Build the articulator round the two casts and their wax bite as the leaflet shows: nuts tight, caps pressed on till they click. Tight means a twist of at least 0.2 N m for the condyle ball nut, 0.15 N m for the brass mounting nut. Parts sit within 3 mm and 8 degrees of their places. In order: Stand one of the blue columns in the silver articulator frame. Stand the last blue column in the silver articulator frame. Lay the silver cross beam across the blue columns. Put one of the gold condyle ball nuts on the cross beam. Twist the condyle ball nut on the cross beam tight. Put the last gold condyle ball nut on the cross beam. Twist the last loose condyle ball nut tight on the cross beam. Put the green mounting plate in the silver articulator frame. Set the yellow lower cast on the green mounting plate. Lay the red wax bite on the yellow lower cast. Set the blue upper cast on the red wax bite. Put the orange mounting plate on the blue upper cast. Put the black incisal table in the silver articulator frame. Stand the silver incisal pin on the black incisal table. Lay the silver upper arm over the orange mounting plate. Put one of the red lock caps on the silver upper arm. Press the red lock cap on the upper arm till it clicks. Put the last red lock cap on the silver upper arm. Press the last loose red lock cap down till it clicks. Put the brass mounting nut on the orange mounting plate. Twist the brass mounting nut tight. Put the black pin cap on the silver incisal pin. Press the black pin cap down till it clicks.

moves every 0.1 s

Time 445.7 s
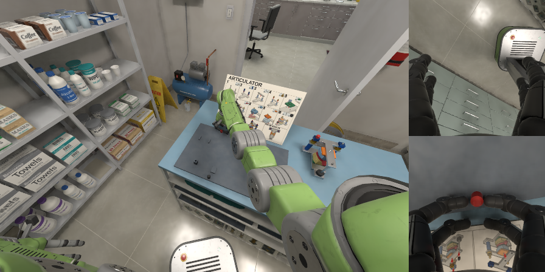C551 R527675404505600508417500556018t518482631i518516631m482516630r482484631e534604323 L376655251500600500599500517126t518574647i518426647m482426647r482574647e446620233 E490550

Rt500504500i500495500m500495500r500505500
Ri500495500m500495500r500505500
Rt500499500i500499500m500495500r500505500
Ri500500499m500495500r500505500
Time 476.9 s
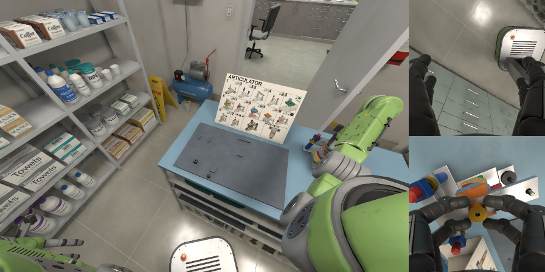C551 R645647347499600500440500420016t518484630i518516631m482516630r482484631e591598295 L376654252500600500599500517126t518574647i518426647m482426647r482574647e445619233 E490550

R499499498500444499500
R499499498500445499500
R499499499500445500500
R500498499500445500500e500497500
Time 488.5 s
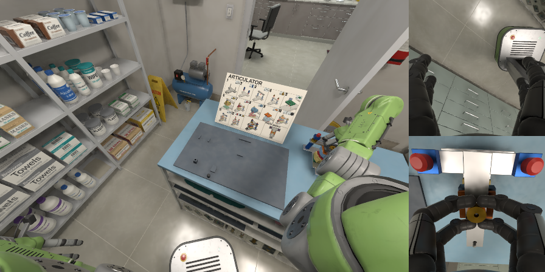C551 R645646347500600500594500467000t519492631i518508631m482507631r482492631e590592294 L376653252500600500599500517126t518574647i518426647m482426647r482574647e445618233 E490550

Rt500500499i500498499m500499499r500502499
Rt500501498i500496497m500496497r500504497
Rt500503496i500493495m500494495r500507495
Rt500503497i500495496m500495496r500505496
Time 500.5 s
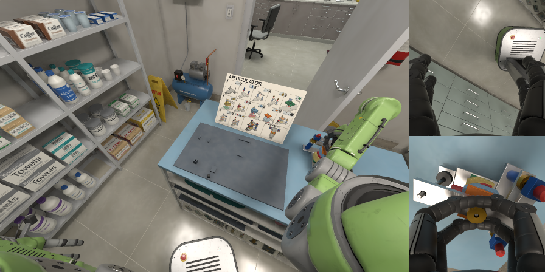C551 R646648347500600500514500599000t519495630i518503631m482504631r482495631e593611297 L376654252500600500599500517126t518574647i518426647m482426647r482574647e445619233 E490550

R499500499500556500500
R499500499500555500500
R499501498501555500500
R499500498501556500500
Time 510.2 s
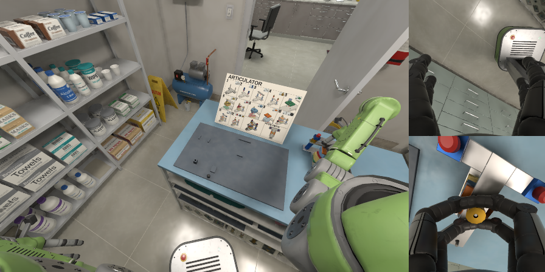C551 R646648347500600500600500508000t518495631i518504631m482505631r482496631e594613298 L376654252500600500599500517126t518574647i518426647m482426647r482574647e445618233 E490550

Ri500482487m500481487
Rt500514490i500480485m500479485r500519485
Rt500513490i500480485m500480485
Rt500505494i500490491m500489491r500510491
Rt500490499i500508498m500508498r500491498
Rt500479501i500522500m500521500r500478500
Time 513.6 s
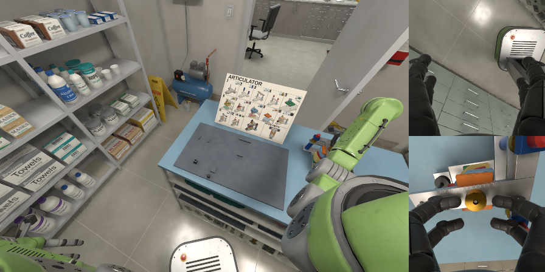C551 R650648345506600497549500587036t519474631i518526630m482526630r482474631e594611297 L376654252500600500599500517126t518574647i518426647m482426647r482574647e445618233 E490550

Ri500495500m500495500r500505500
Rt500502500i500495500m500495500r500505500
Rt500502500i500495500m500495500r500505500
Ri500495500m500495500r500505500
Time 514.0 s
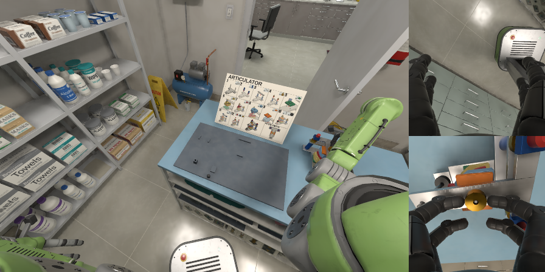C551 R650648345506600497549500587027t519477631i518520630m482520630r482480631e594611297 L376654252500600500599500517126t518574647i518426647m482426647r482574647e445618233 E490550

Rt500503500i500495500m500495500r500505500
Rt500504500i500495500m500495500r500505500
Rt500504500i500501500m500495500r500505500
Rt500499500i500501500m500495500r500505500
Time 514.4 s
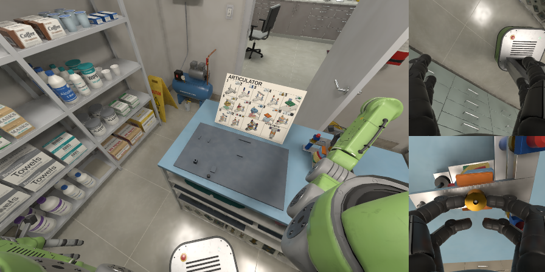C551 R650648345506600497549500587023t519480631i518519631m482515630r482485631e594611297 L376654252500600500599500517126t518574647i518426647m482426647r482574647e445618233 E490550

Rm500495500r500505500
Rm500495500r500505500
Rm500495500r500505500
Rm500495500r500505500
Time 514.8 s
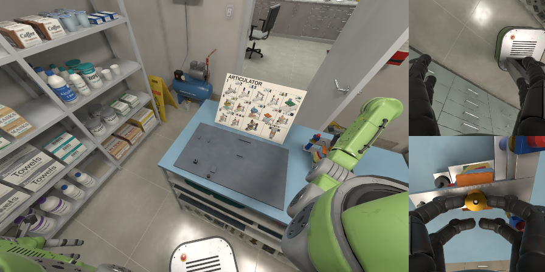C551 R650648345506600497549500587025t519478631i518519631m482509631r482491631e593611297 L376654252500600500599500517126t518574647i518426647m482426647r482574647e445618233 E490550

Rm500495500r500505500
Rt500505499i500497499m500497499r500503498
Rt500513495i500485493m500487491r500513491
Rt500519490i500475485m500479483r500522482
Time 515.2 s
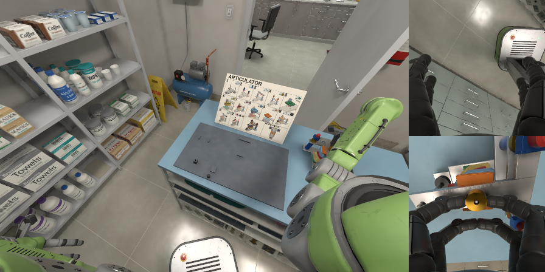C551 R650648345506600497549500587020t519482630i518518630m482506630r482494630e593612297 L376654252500600500599500517126t518574647i518426647m482426647r482574647e445618233 E490550

Rt500520488i500472481m500476479r500525479
Rm500476480
R499498499500501500500t499519489i500472481m500476481
R498498498500507500500
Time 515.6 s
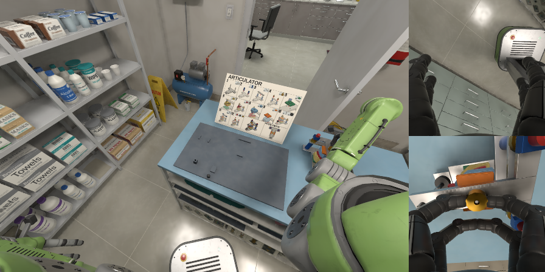C551 R650648345506600497551500586018t520483630i518517630m482505629r482495629e593612297 L376654252500600500599500517126t518574647i518426647m482426647r482574647e445618233 E490550

R498498497500515500500
R497498497500520500500
R497498497500520500500e499497499 Le500501500
R498499497500514500500
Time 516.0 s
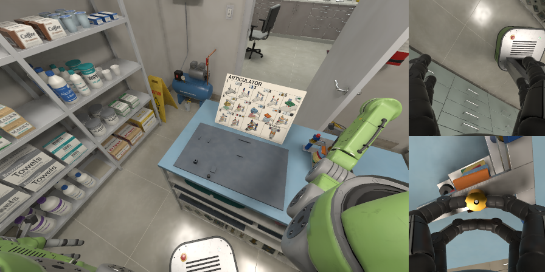C551 R649649344504600495572500570018t519483631i518517630m482505629r482495629e593612297 L376655252500600500598500517126t518574647i518426647m482426647r482574647e445619233 E490550

hold
R499499499
hold
R499499499500501499500
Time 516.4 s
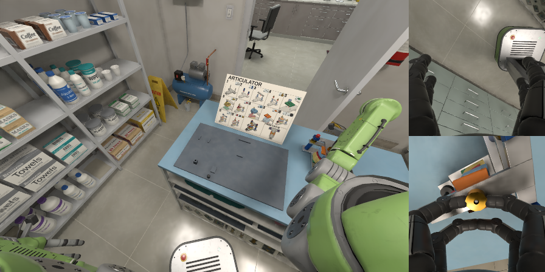C551 R649649344504600495573500568018t519483631i518517630m482505629r482495629e593612297 L376655252500600500599500517126t518574647i518426647m482426647r482574647e445620233 E490550

R498499498500507499500
R498499498500514500500t500519487i500472482r500525480
R497499498500518500500
R497499498500519500500
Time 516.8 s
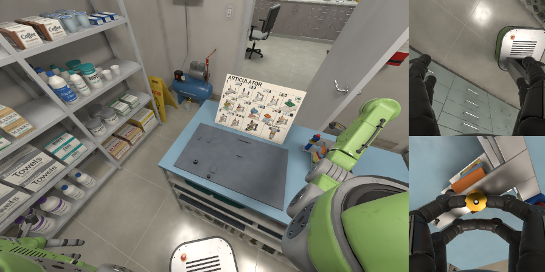C551 R648649343504600494585500552018t520483630i518517629m482505629r482495629e593612297 L376655252500600500599500517126t518574647i518426647m482426647r482574647e445620233 E490550

R498499498501513500500
R499498499501506500500
R499498499
hold
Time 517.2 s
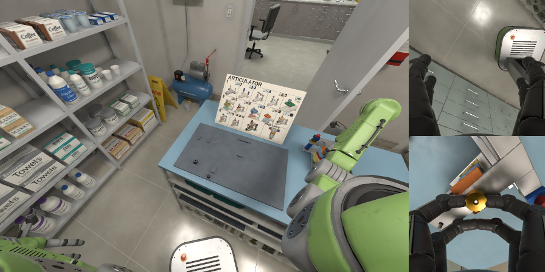C551 R648649343503600494589500545018t520482630i518516629m482505629r482495629e593612297 L376655252500600500599500517126t518574647i518426647m482426647r482574647e445620233 E490550

R499499499500501500500
R498498499500506500500
R497498498500513500500
R497499498500517500500
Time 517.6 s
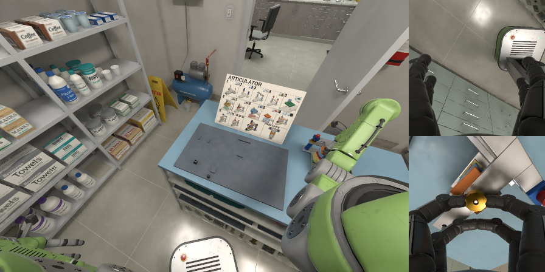C551 R647649343502600494594500534018t520482630i518516629m482505629r482495629e593612297 L376655252500600500599500517126t518574647i518426647m482426647r482574647e445620233 E490550

R497499498500518500500t498520488i501473483
R497498499500513500500
hold
hold
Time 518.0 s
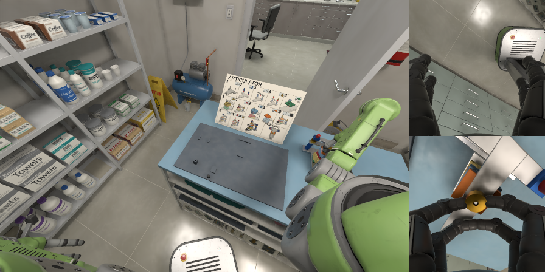C551 R646649343501600493598500520018t517483630i518517630m482505629r482495629e593612297 L376655252500600500599500517126t518574647i518426647m482426647r482574647e445620233 E490550

Rt502518490i501476486m500478484r500521484
Rt501508496i500489495m500490494r500510494
Rt500499500i500499500m500499500r500501500
Rt499499499i500500499m500501500r500499500
Rt500498500i500501500m500502500r500499500
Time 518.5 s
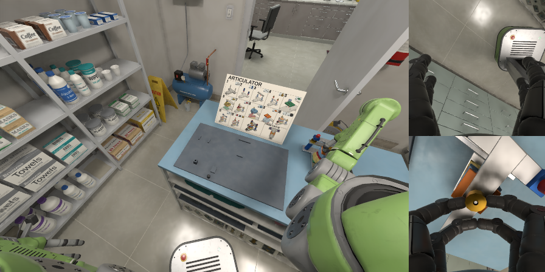C551 R647649343501600493598500520022t517480631i518518630m482507630r482494630e593612297 L376655252500600500598500517126t518574647i518426647m482426647r482574647e445619233 E490550

Rt500498500i500501499m500502499r500498499
Rt500496500i500504500m500504500r500496500
Rt500489500i500510500m500516500r500484500
Rt500487500i500510500m500517501r500482501
Rt501487501i500505501
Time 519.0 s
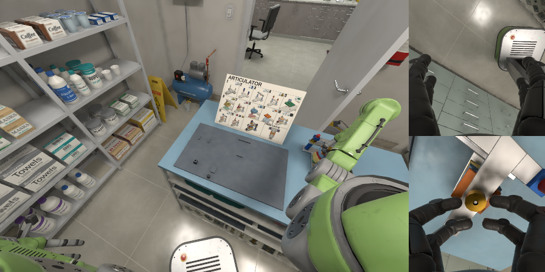C551 R646649343501600493598500520039t517471631i518526630m482519630r482482630e593612297 L376655252500600500599500517126t518574647i518426647m482426647r482574647e445620233 E490550

Rt501497500i500500501
Rt501504500i500498500
Rt500508500
Rt500507500m500501500
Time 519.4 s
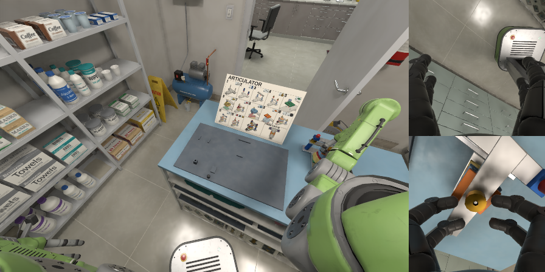C551 R646649343501600493598500520040t518470631i518526631m482525630r482474631e593612297 L376655252500600500599500517126t518574647i518426647m482426647r482574647e445619233 E490550

hold
hold
R500499498500497500500
R502499499500483500500
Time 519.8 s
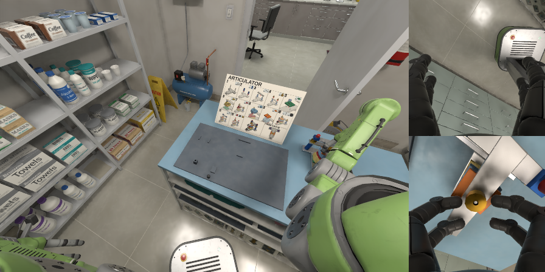C551 R647649343501600493598500522036t518474631i518526631m482526630r482474631e593612297 L376655252500600500599500517126t518574647i518426647m482426647r482574647e445619233 E490550

R504499501500468500500
R505499502500461500500
R504499503501459500500
R501499506501458500500
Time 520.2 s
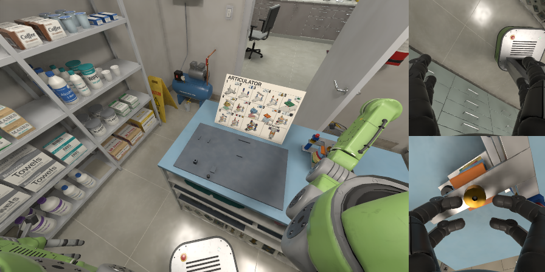C551 R649649343505600495573500568038t518474631i518528631m482526630r482474631e593611297 L376654252500600500599500517126t518574647i518426647m482426647r482574647e445620234 E490550

R499499508500460500500t500499500i500497499
R496500507500475500500
R494501504500491500500
hold
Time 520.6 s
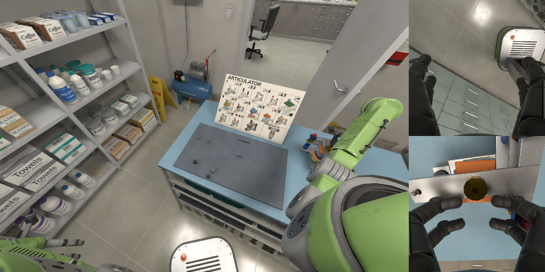C551 R651648345506600497544500590036t518474630i518526630m482525630r482474631e593610297 L376655252500600500599500517126t518574647i518426647m482426647r482574647e445620234 E490550

R495501502
hold
Rm500502501e495488497
Rt501500501
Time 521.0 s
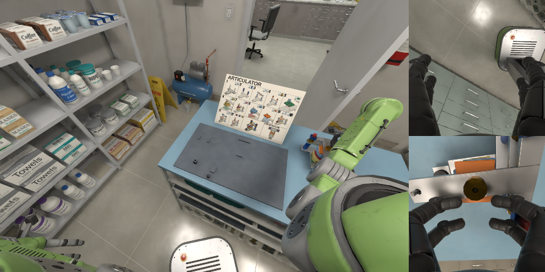C551 R651648345506600497544500590036t518474630i518526630m482525630r482474631e593610297 L376654252500600500599500517126t518574647i518426647m482426647r482574647e444620234 E490550

R495501501
R497501500
R499500500
R499499499500500500500i500498500
R499497499
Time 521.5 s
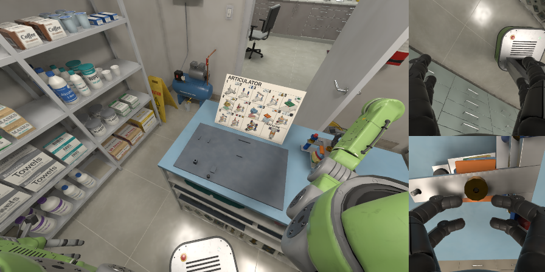C551 R652649344506600497544500590037t519474631i518527631m482527631r482474631e593610297 L376654252500600500599500517126t518574647i518426647m482426647r482574647e444620233 E490550

R498495499m500499500
Rt499500500
Ri500499499
R500498498i500501500
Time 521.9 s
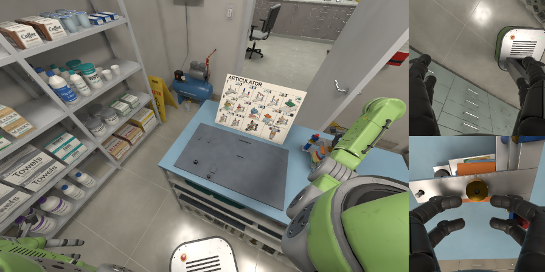C551 R652648344506600497544500590035t519474631i518525631m482526631r482474631e594610296 L376655252500600500599500517126t518574647i518426647m482426647r482574647e445620233 E490550

Ri500501500
R500499499
hold
R496498501
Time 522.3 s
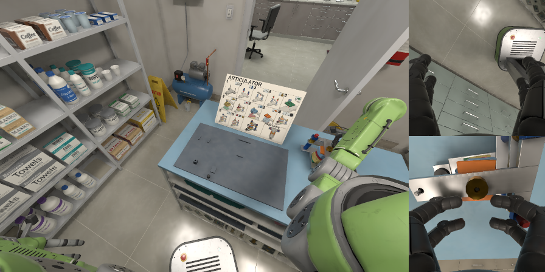C551 R652648344506600497544500590035t518474631i518526631m482526631r482474631e594609296 L376654252500600500599500517126t518574647i518426647m482426647r482574647e445619233 E490550

R494498502500499500500
R494498503500498500500
R494499502500498500500
R495500502500498500500
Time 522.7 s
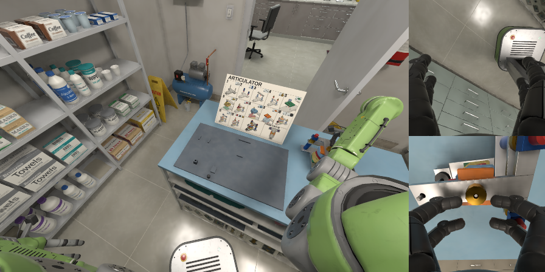C551 R650647346506600497542500591036t518474631i518526631m482526631r482474631e593610297 L376655252500600500599500517126t518574647i518426647m482426647r482574647e445619233 E490550

R496500501
R497501500
R498502499
hold
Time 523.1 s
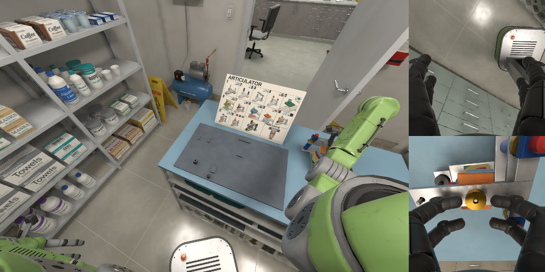C551 R649648346506600497541500591036t518474631i518526631m482526631r482474631e592610297 L376655252500600500599500517126t518574647i518426647m482426647r482574647e445619233 E490550

hold
R499499499
hold
Rt500502500i500498500m500497500r500502500
Rt500505500i500495500m500495500r500505500
Rm500495500
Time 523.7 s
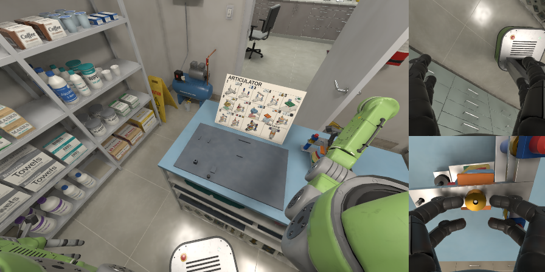C551 R649648346506600497541500591030t518477631i518523631m482523631r482477631e592610297 L376655252500600500599500517126t518574647i518426647m482426647r482574647e445619233 E490550

Rt500504500i500495500m500495500r500505500
Ri500495500m500495500r500505500
Rt500502500i500495500m500495500r500505500
Rt500503500i500495500m500495500r500505500
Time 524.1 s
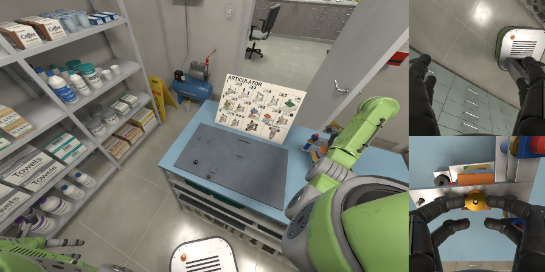C551 R649648346506600497541500591023t518480631i518518631m482517631r482482631e592610297 L376655252500600500599500517126t518574647i518426647m482426647r482574647e445619233 E490550

Rt500498500i500500499m500495500r500505500
Rm500495500r500505500
Rt500498499i500501500m500495500r500505500
Rm500495500r500505500
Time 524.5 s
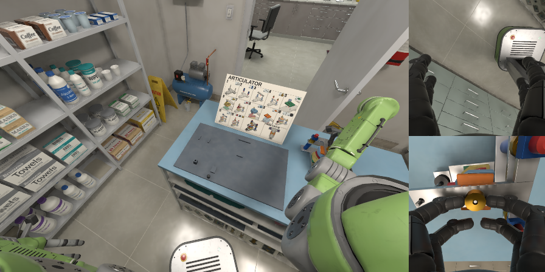C551 R649648346506600497541500591025t518478631i518519631m482512631r482488631e592610297 L376655252500600500599500517126t518574647i518426647m482426647r482574647e445619233 E490550

Rm500495500r500505500
Rm500494500r500505500
Rm500494500r500505500
Rt500506499i500495498m500496498r500504498
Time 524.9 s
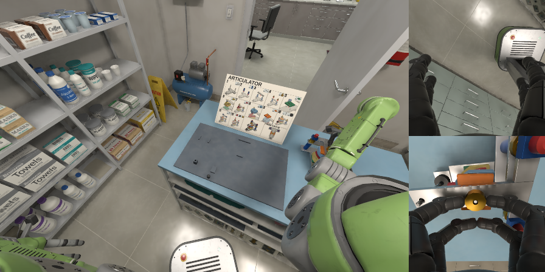C551 R649648346506600497541500591025t518478631i518519631m482506632r482493631e592610297 L376655252500600500599500517126t518574647i518426647m482426647r482574647e445619233 E490550

Rt500514495i500483491m500486490r500514490
Rt500508500i500495499m500498499r500503499
Rt500508497i500490495m500490494r500510494
Rt500514492i500480488m500480486r500519487
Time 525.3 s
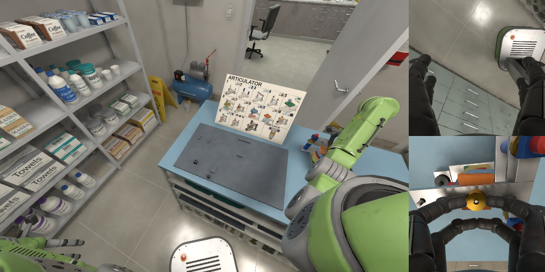C551 R649648346506600497541500591020t518482631i518518631m482505631r482494630e593610297 L376655252500600500599500517126t518574647i518426647m482426647r482574647e445619233 E490550

Rt500520486i500472479m500473477r500526478
Rt500519487i500472480
Rt501520488i500471481m500473478r500527479
hold
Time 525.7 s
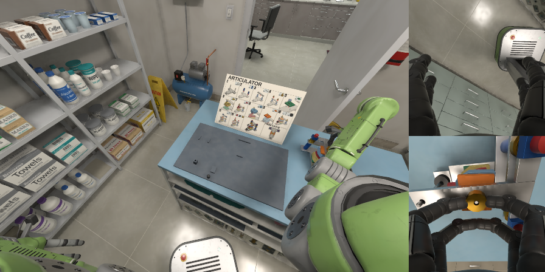C551 R649649346506600497541500591018t518483630i518517630m482504630r482495630e592610297 L376655252500600500599500517126t518574647i518426647m482426647r482574647e445619233 E490550

hold
hold
R499499499500501500500
R499499498500509500500
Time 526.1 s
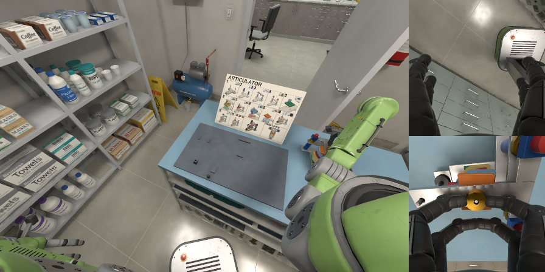C551 R649649346506600497543500591018t520483631i518517630m482504631r482495630e593610297 L376655252500600500598500517126t518574647i518426647m482426647r482574647e445620233 E490550

R499498497501517500500
R498498496501521500500
R498499497500520500500
R499499498500513500500
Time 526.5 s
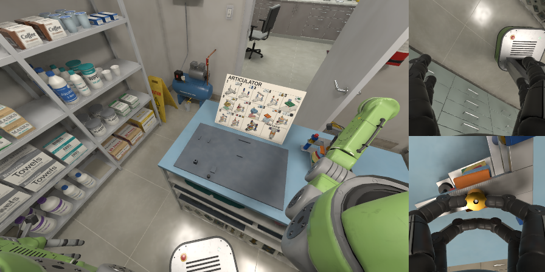C551 R648648345505600496565500576018t520483631i518517630m482504631r482495630e593611297 L376655252500600500599500517126t518574647i518426647m482426647r482574647e445620233 E490550

R499499499500506500500
hold
hold
R499499499500508500500
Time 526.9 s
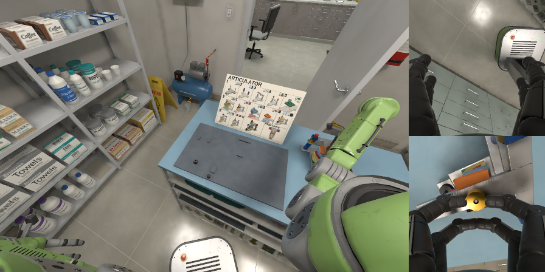C551 R648649345505600495567500574018t520483631i518517630m482504631r482495630e593611297 L376655252500600500599500517126t518574647i518426647m482426647r482574647e445620233 E490550

R498499498500515500500
R498499498500518499500t499520486i501472482m500473477r500527478e499498499
R498499498500517499500
R498499498500511500500
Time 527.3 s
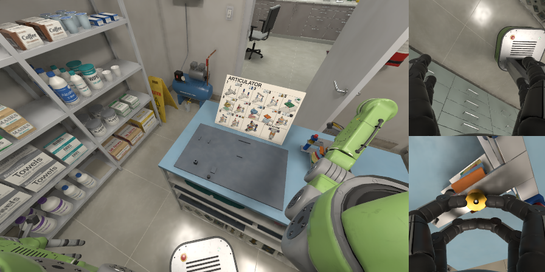C551 R648650344504600494581500558019t520482630i518517630m482504631r482495630e593611297 L376656252500600500598500517126t518574647i518426647m482426647r482574647e446620233 E490550

R499499499
hold
Ri501472482
R500498499500503500500i501472482
R500498498500509500500i502472482
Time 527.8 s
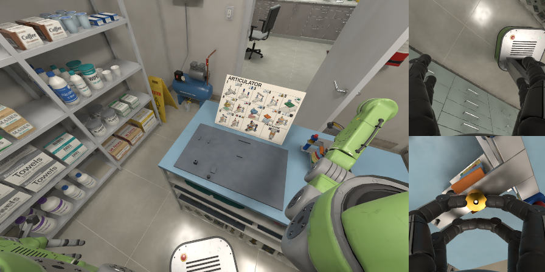C551 R647649344504600494583500556019t520482630i518517630m482504631r482495630e592611297 L376656252500600500599500517126t518574647i518426647m482426647r482574647e445620233 E490550

R500499498500514500500i502472482
R500499498500511500500i502472482
Ri502474483
Rt498519488i502475484
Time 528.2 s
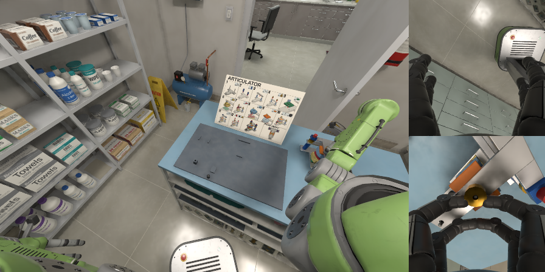C551 R648650344503600494589500546014t520484629i518514629m482504631r482495630e593612298 L376655252500600500599500517126t518574647i518426647m482426647r482574647e445620234 E490550

Ri502476484
Rt499515492i502481489m500478484r500521484
R498497503t502505498i501493497m500491496r500508496
R498496503t503498500i500501500m500501500r500499500
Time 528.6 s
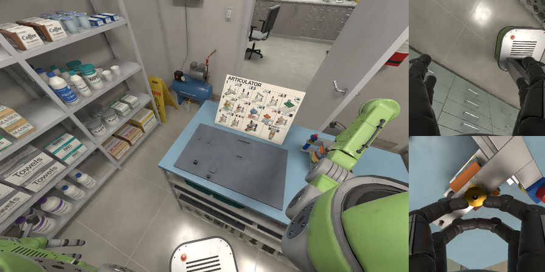C551 R648649343503600494589500545015t518483630i518514630m482505631r482494631e593611297 L376655252500600500599500517126t518574647i518426647m482426647r482574647e445620234 E490550

Rt502497499i500502500m500502500r500498500
Rt501497500i500502499m500503499r500498499
Rt500498499i500502499m500503499r500498499
Rt500495500i500505500m500508500r500492500
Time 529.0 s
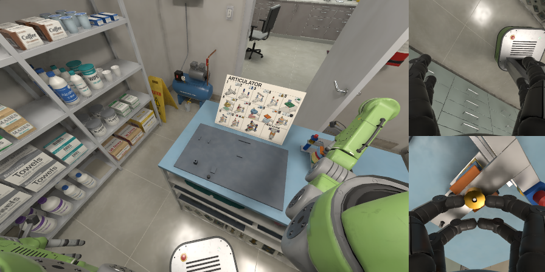C551 R648649344503600494589500546024t520478630i518518630m482508631r482492630e593611297 L376656252500600500599500517126t518574647i518426647m482426647r482574647e445620233 E490550

Rt500488502i500511500m500518500r500482500
Rt499486503i500512500m500518500r500483500
Rt499492501i500507500r500487500
R499498498t499500500i500502500
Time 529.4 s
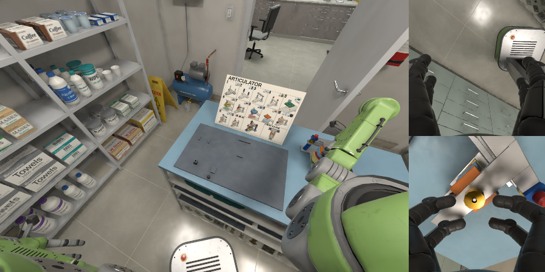C551 R647649344503600494589500545047t519465632i518528630m482526631r482474631e593611297 L376656252500600500599500517126t518574647i518426647m482426647r482574647e445620233 E490550

R499491499t500505499i500499500
R499485499t500506499
R499482499t500505499
R499483498
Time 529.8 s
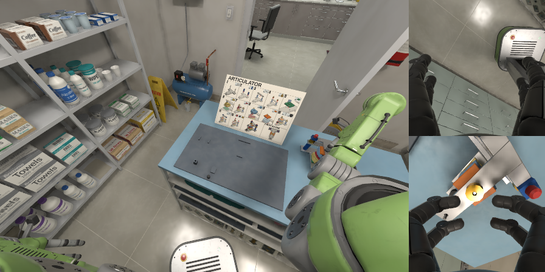C551 R647643344503600494589500545039t519472631i518527630m482527631r482473631e593607297 L376656252500600500599500517126t518574647i518426647m482426647r482574647e445620233 E490550

R499489498
Re497490497
Re497494498
hold
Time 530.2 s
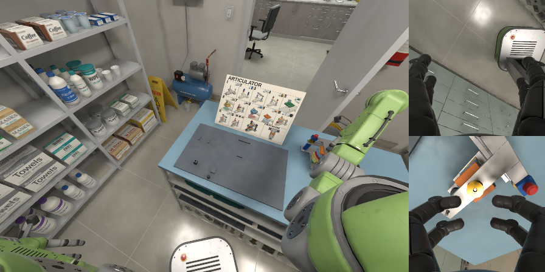C551 R647641344503600493589500546039t519473631i518527630m482527631r482473631e593604297 L376656252500600500599500517126t518574647i518426647m482426647r482574647e445620233 E490550

hold
R491494499501496500500
R481489500501491500500t500502500i500498500m500497500r500503500
R466493501500483500500t500502499i500497499m500497499r500503499
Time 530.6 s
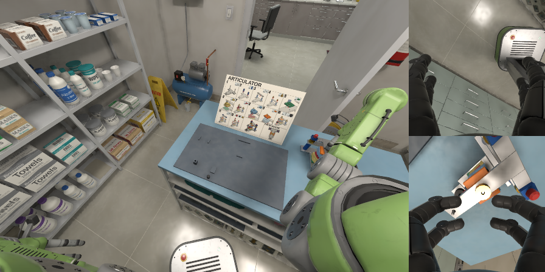C551 R642639344504600495584500554037t519474631i518527630m482526631r482474631e590604296 L376655252500600500599500517126t518574647i518426647m482426647r482574647e445620233 E490550

R453500502499475500500t500506497i500490496m500489496r500511496
R446504502499471500500t500500499i500499500m500499500r500501500
R445506502500471500500t500504499i500493498m500493498r500507498
R445508503500470500500t500499501i500503502m500504502r500496502
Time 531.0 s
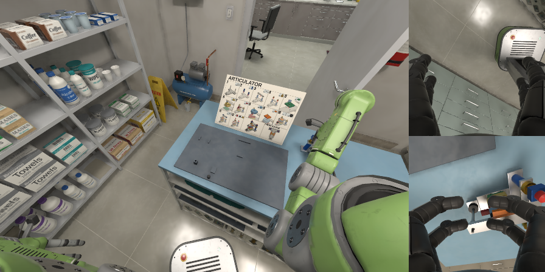C551 R620641345507600497555499584028t519477629i518521629m482520629r482480629e575607291 L376656252500600500599500517126t518574647i518426647m482426647r482574647e446620233 E490550

R446508503499470501500t500500501
R446507501499471501500
R445508500499471501500i500502501
R445508499499471501500
